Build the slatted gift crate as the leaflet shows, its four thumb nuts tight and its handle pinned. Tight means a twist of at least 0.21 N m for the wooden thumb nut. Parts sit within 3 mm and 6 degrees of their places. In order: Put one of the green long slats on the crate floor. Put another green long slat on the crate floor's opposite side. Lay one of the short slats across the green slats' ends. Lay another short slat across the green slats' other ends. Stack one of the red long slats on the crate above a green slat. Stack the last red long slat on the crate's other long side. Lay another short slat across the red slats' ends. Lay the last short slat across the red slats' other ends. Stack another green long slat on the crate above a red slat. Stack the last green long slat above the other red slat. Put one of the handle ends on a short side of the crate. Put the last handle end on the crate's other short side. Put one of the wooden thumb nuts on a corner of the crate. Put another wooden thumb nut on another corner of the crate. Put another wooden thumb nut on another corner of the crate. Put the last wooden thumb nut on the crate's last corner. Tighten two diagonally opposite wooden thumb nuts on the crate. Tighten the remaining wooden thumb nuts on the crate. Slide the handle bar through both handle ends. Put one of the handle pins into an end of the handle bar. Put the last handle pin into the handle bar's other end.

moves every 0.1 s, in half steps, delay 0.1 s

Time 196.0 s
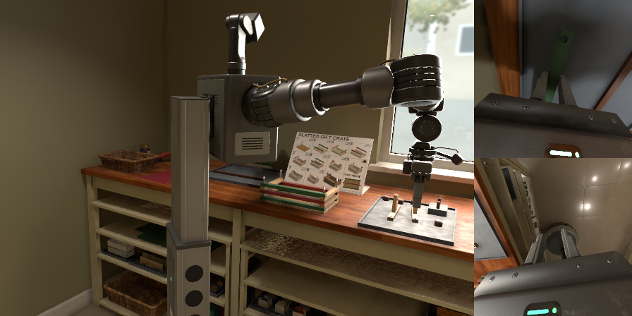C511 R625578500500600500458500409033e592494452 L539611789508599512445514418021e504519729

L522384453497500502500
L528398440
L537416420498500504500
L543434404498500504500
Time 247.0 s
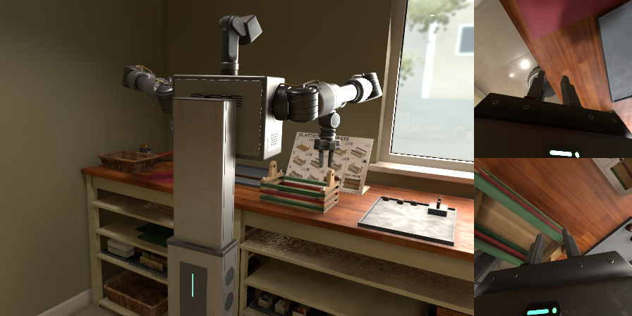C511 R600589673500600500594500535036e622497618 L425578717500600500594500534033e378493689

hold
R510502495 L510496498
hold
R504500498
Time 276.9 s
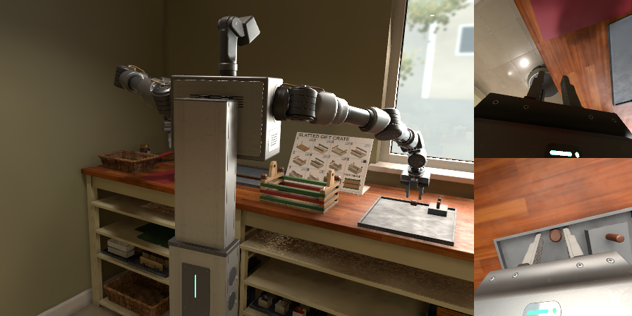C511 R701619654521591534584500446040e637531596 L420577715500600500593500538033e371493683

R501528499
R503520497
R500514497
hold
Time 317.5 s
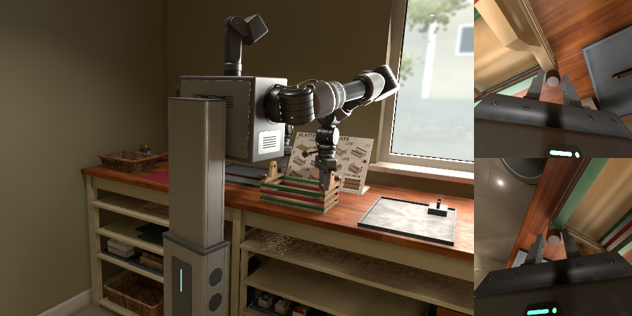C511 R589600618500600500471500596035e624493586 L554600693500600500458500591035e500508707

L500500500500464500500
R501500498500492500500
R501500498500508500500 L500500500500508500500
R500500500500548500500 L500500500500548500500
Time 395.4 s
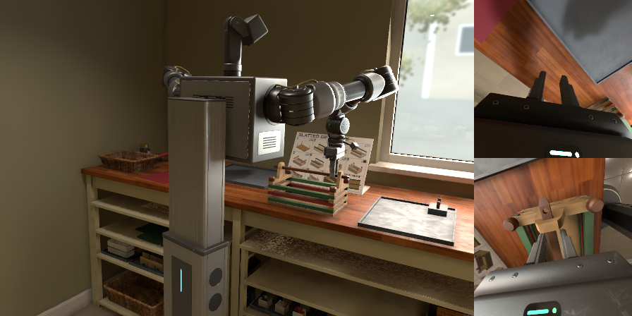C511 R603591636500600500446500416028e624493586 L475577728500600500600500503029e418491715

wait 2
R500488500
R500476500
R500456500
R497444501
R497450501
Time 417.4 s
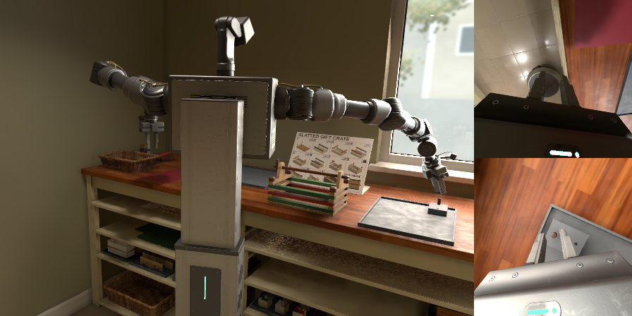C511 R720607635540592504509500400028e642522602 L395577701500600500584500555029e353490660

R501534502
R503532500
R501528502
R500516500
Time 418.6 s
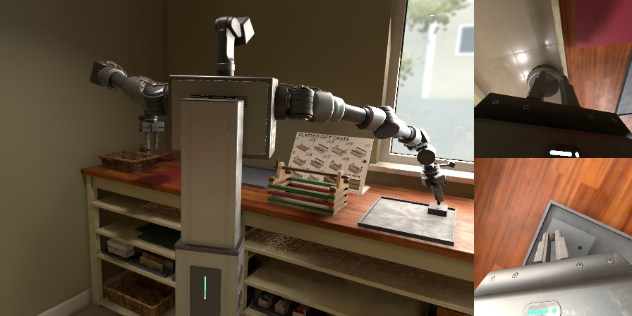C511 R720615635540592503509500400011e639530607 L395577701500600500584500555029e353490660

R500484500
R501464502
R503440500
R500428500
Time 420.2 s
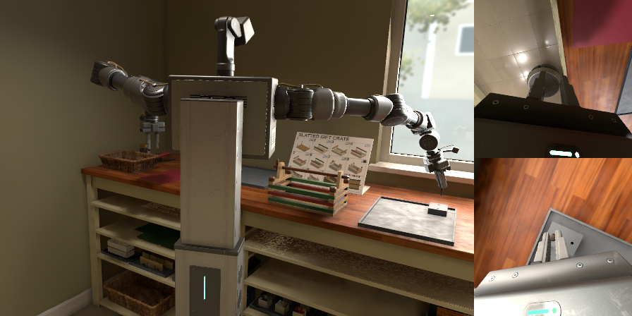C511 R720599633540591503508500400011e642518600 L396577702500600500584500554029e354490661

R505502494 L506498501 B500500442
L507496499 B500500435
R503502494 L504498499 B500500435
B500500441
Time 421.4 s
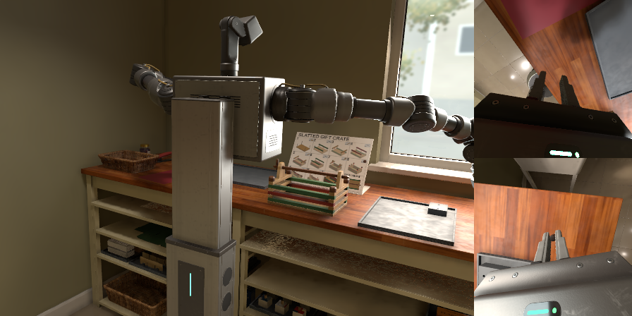C511 R729599563540591491479500402011e644517553 L437577722500600500596500528029e386490695

R500480500
R500454503
R499424504500498500500
R497410508500492500500
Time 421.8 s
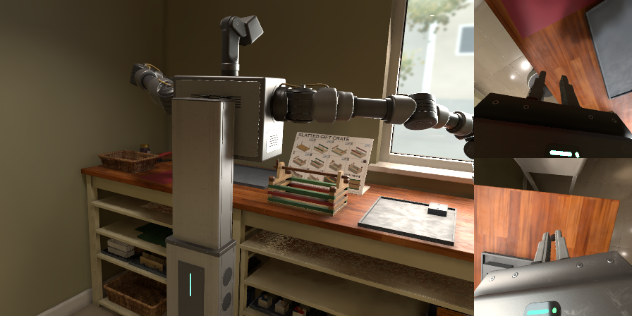C511 R729594563540591492479500402011e644515552 L438577721500600500596500528029e386490695

R479418531500470500500
R457434560500448500500
R440458580500430500500
R436474584500426500500
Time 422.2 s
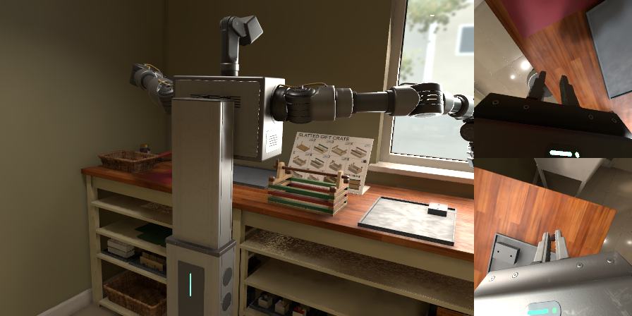C511 R724579571541591501502500400011e643506543 L437577721500600500596500528029e386490695

R443488575502434501500
R452494564502446501500
R451498558500448503500
R440496565499440502500
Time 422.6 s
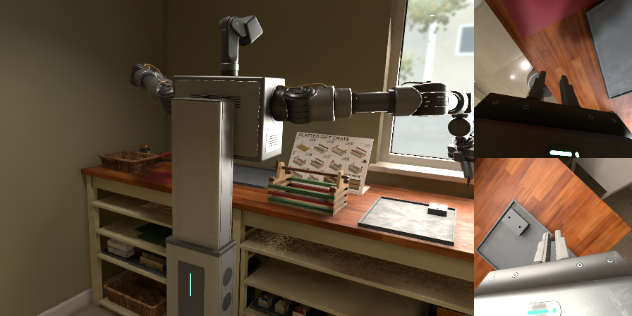C511 R713576584537591517543500410011e642506533 L437577721500600500596500528029e386490695

R421494571500432500500
R406492574502426501500
R394492570502424501500e495498484
R386492567502426501500e496492489
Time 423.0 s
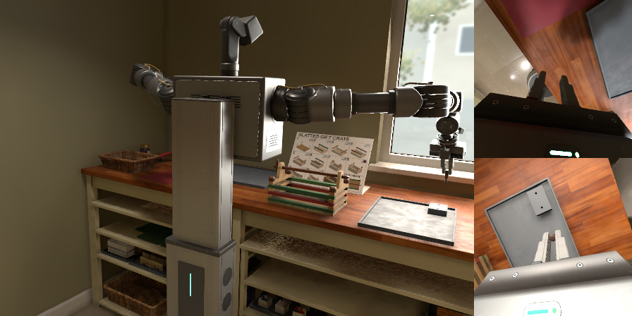C511 R700575596528591529574499433011e641506530 L438577721500600500596500528029e386490695

R383494562502430501500e497496490
R381494555500434503500
R379494547500438503500
R381492541500442503500
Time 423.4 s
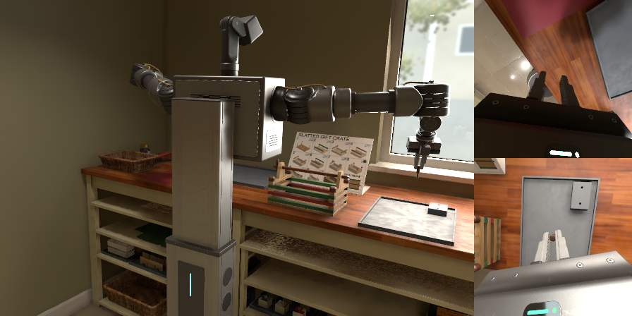C511 R675574609509591540598499479011e640506528 L437577721500600500596500528029e386490695

R396494531499450502500
R412494526499458502500
R413496525499462502500
R405496526500458503500
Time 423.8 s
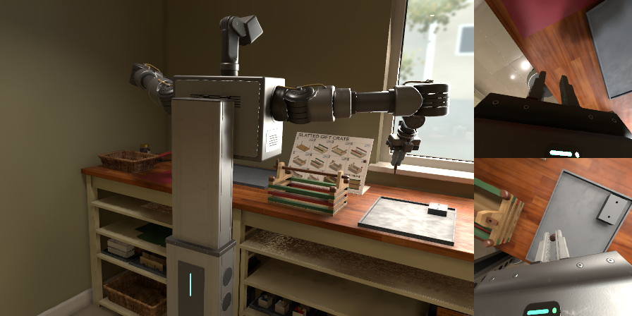C511 R656572615496592540599500511011e641505529 L437577721500600500596500528029e386490695

R391496525500452503500e504484518
R382496526502448501500e504480528
R378498528500446500500
R380504529499448502500
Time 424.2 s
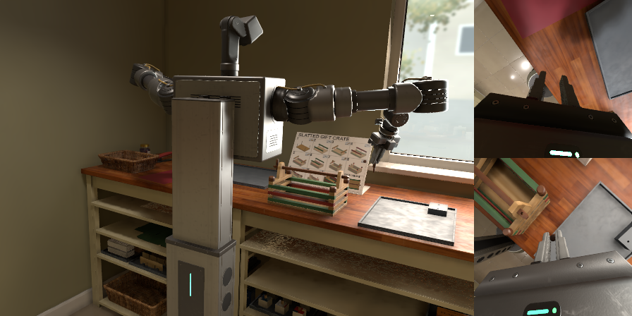C511 R638572620485591538593500537011e641502533 L438577721500600500596500528029e386490695

R394506527499454502500
R416508522500464503500
R452512511502480501500
R481516505
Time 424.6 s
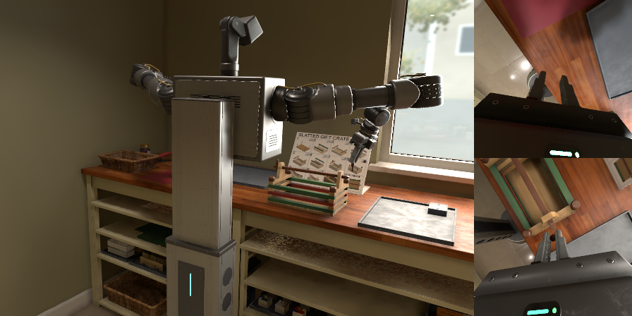C511 R616573625473592530576500565011e643500543 L437577722500600500596500528029e386490695

R497514500500498500500
R502510501
hold
hold
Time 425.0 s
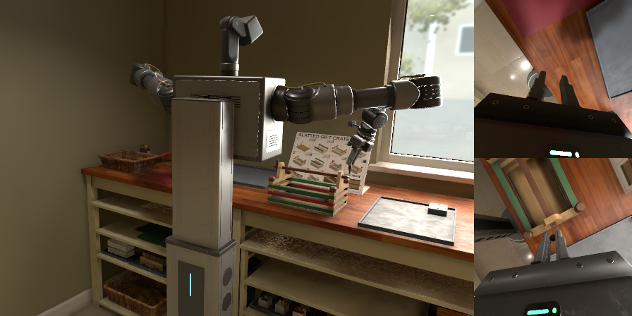C511 R615575626473591530574500567011e643500545 L438577721500600500596500528029e386490695

hold
hold
hold
R495502506
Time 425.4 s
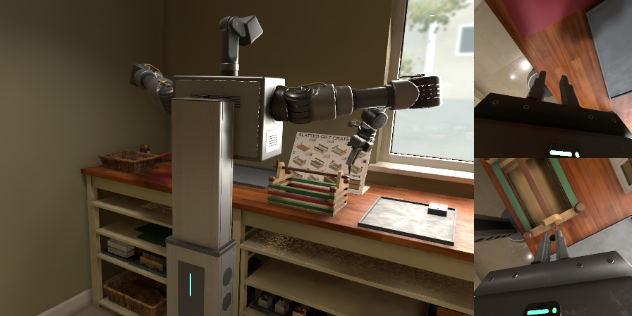C511 R615575626473592530574500567011e643500545 L437577721500600500596500528029e386490695

R489502512
R485504516
R485504516
R489506512e502492511
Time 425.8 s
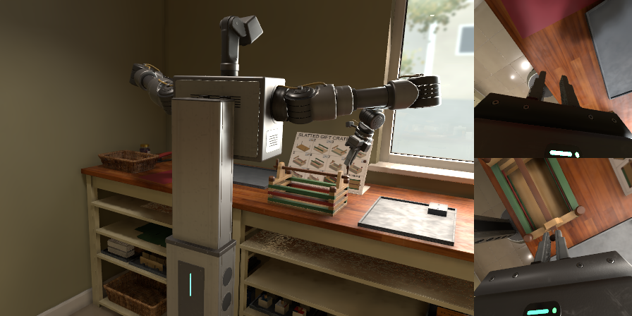C511 R613576628473592530574500567011e643500547 L437577721500600500596500528029e386490695

R494506505
hold
hold
hold
R502510501
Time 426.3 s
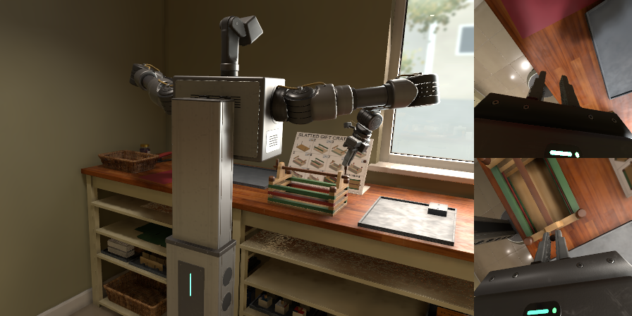C511 R612577629473591530574500567011e643499549 L437577721500600500596500528029e386490695

R502520504
R502518504
hold
hold
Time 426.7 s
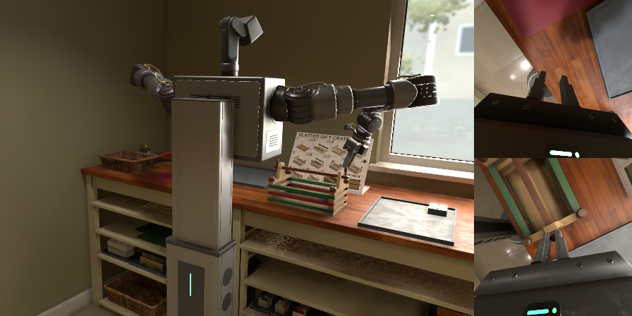C511 R613580630473592530574500567011e643500550 L437577721500600500596500528029e386490695

hold
R500504497
R499510494
R501516496
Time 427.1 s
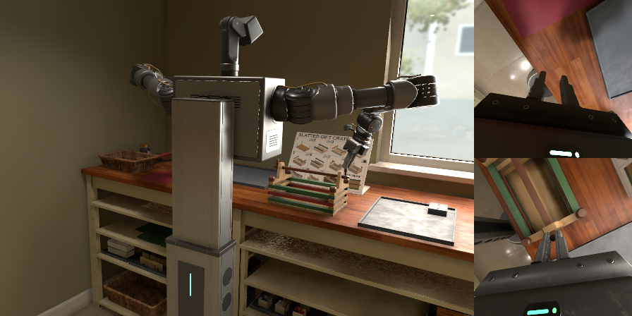C511 R613580630473592530574500567011e643500550 L437577721500600500596500528029e386490695

R501518498
R500514500
R500508500500500500514
R500502500502500501513
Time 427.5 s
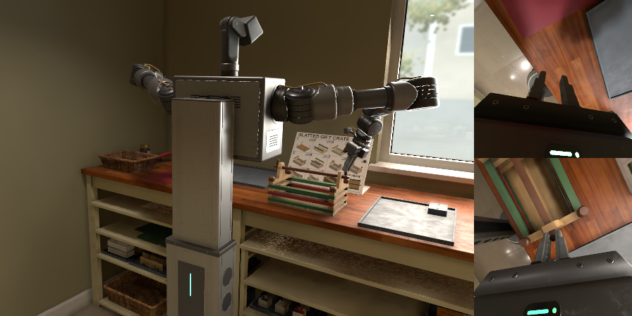C511 R613583629473592530574500567011e644502550 L437577721500600500596500528029e386490695

hold
hold
hold
hold
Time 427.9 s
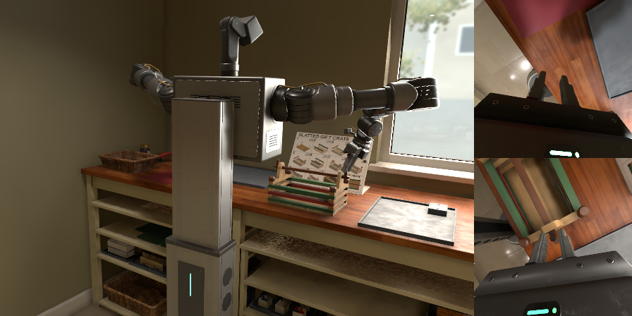C511 R613583629472591530574500567024e644502550 L437577721500600500596500528029e386490695

R500500500498500499476
hold
hold
hold
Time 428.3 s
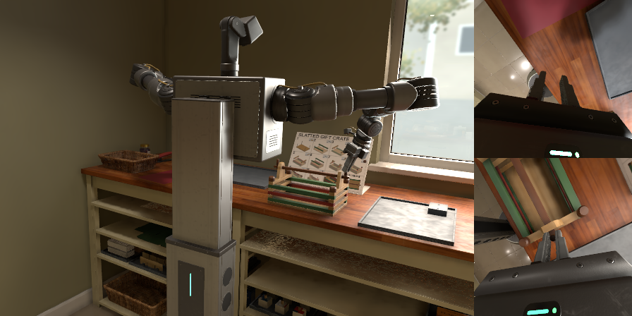C511 R613583629473592530574500567011e644502550 L437577721500600500596500528029e386490695

hold
R497500500
hold
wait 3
R500500500502500501514
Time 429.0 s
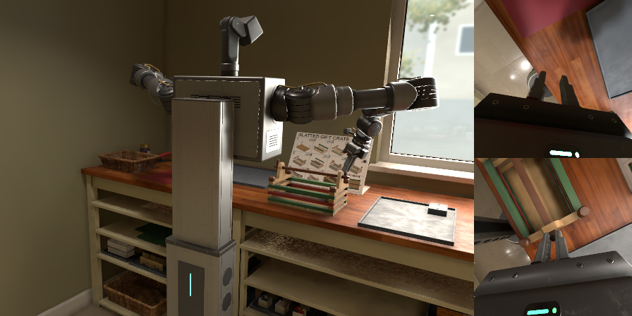C511 R612583629473592530574500567011e644502551 L437577721500600500596500528029e386490695

R500500500502500501513
hold
hold
hold
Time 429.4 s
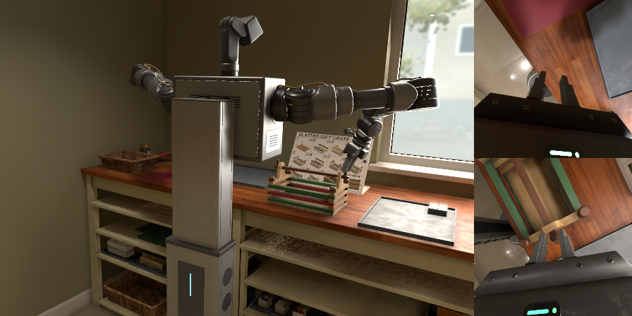C511 R612583629472591530574500567024e644502550 L437577721500600500596500528029e386490695

hold
R500500500
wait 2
R498480499
R497458498
R495424494
R488402486498500499536
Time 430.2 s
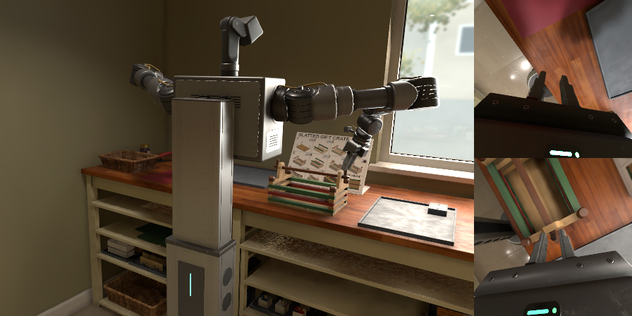C511 R612581629472591530574500567024e643501549 L438577721500600500596500528029e386490695

R481394473e491458468
R475404463e491464463
R478432463500500500500e491478466
R483460470
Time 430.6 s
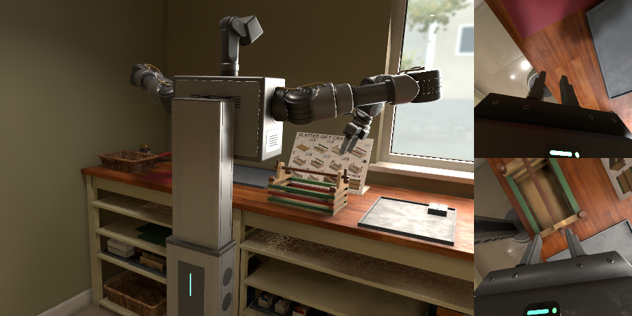C511 R610563626473591530575500567046e642494543 L437577721500600500596500528029e386490695

R492482481
hold
hold
hold
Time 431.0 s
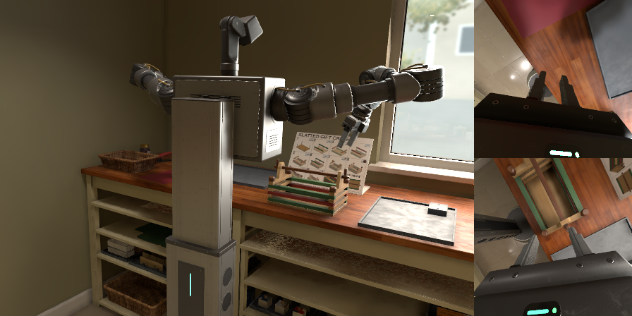C511 R607556621473591531575500567060e641493539 L437577721500600500596500528029e386490695

hold
hold
hold
hold
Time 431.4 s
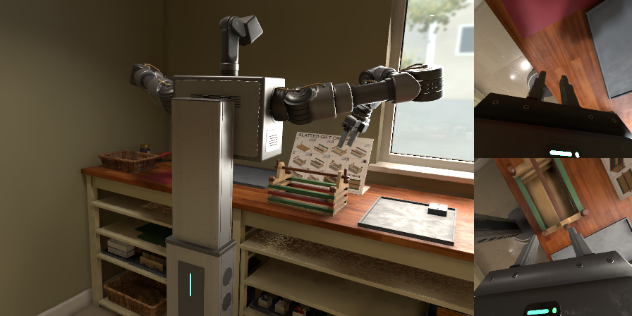C511 R607556621473591530575500567060e641493540 L437577721500600500596500528029e386490695

hold
hold
hold
hold
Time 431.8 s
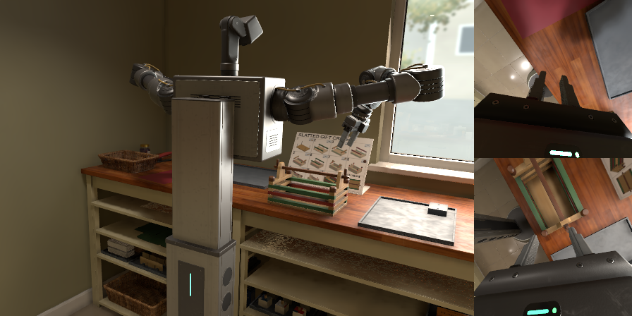C511 R607556621473591530575500567060e641493540 L437577721500600500596500528029e386490695

hold
hold
hold
hold
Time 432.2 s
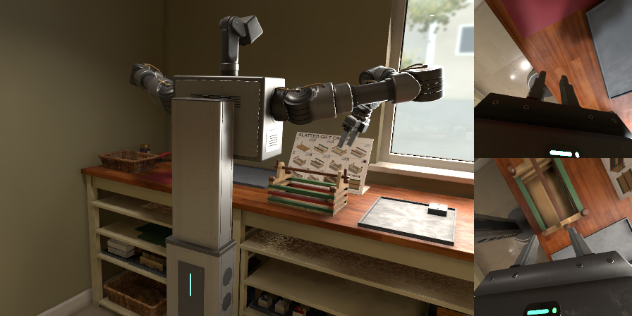C511 R607556621473591530575500567060e641493540 L437577721500600500596500528029e386490695

done
